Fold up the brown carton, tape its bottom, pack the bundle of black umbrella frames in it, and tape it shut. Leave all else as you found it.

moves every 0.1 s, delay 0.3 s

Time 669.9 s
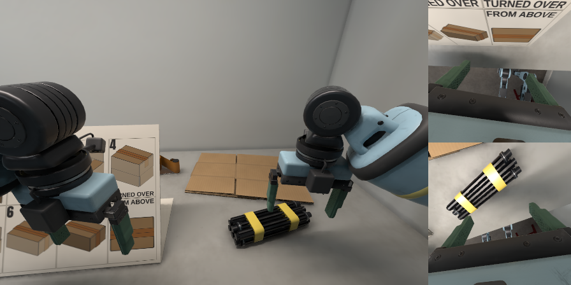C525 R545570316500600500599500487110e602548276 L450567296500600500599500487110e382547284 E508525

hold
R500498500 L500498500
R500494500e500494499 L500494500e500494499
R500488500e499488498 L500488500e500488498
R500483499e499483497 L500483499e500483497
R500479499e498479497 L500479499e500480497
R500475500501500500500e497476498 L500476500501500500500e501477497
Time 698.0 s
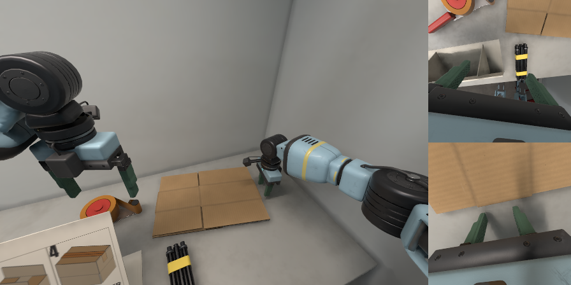C534 R550636366500600500484500599051e584564298 L445570306503600496600497499110e379546279 E500534

L525528512494500495500e513496510
L525531514494499495500e514495510
L523535515495498496500e515495511
L520537517497497497500e516494511
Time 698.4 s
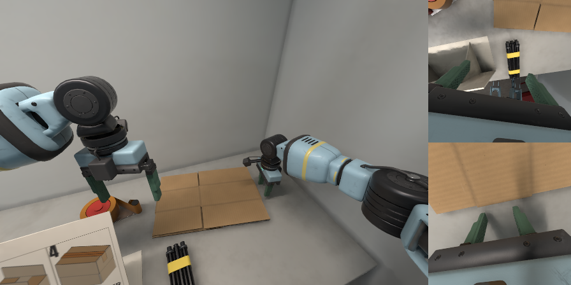C534 R550636366500600500484500599051e584564298 L455579310509599486600491498110e384544283 E500534

L515539519498496498500e516495510
L510538522500495498500e516493509
L505539523502494499500e515493508
L500537525504494501500e515493507
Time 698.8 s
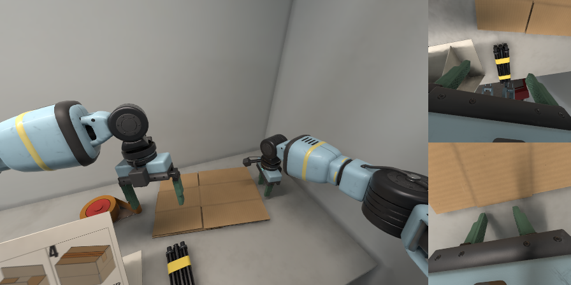C534 R550636365500600500484500599051e584564298 L465594317515597479599485502110e391542288 E500534

L495534527505495502500e515493507
L490531527506496502500e514493506
L486528526507496502500e511494504
L485519527508496503500e511492503
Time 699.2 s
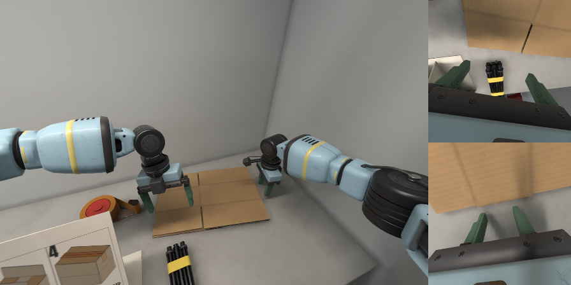C534 R550636366500600500484500599051e584564298 L468611327517597482598484510110e399539292 E500534

L484519523507497503500e511495504
L486514521506498503500e509495503
L487509518506498503500e506496502
L490505513505499502500
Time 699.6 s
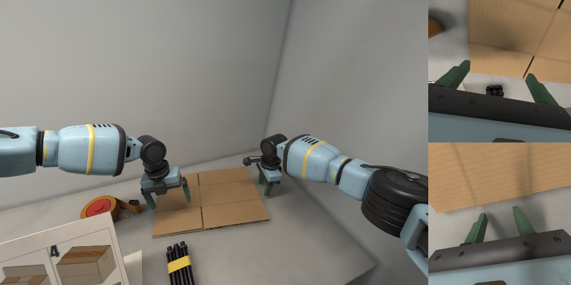C534 R550636366500600500484500599051e584564299 L462623339514599492598487514110e404537295 E500534

L494503507e503497500
L497503503
hold
L500501499
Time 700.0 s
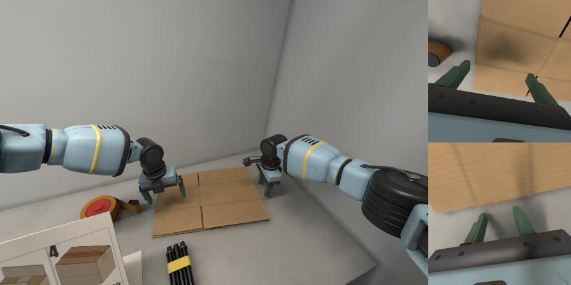C534 R550636366500600500484500599051e584564298 L457627347511599501598489516110e407535295 E500534

hold
hold
hold
R498506500 L500516501501499500500e498515502
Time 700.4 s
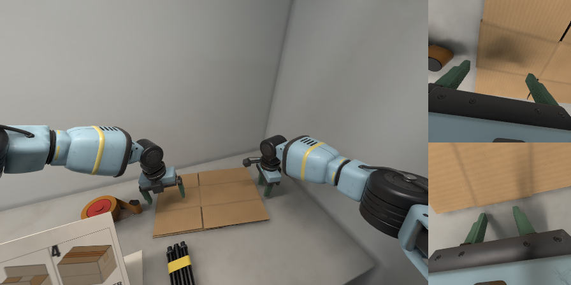C534 R550637366500600500484500599051e584565299 L456629348511599501598489516110e408536296 E500534

R496511499 L500530503e498530503
R496511499 L500525502
R499504501 L500510502e499513501
R500505499 L501507499
